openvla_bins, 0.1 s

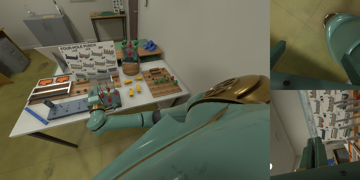R -223 -6 529, -30 -74 60, 0 63 78, 3. L -293 611 366, 0 63 78, 79 -48 39, 110. Base. Head -38 51. Camera 1418, 0 -63 -78

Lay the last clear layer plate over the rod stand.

128 128 128 128 128 128 0 128 128 128 128 128 128 255 126 131 125 128 128
